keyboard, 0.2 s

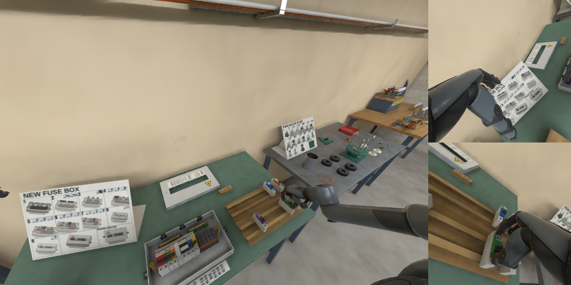R 394 686 449, 0 100 0, -32 0 95, 24, tips 14 18 123, 26 72 125, 6 44 68, -13 41 60. L -545 306 164, 0 100 0, -1 0 -100, 96, tips 17 13 122, 29 -106 123, 6 -107 125, -18 -107 121. Base. Head -14 34. Camera 1608, 0 56 83, 100 0 0

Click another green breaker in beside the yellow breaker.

R> r6 x15 thumb 1 0 0 middle 0 0 -2 ring 0 1 -2
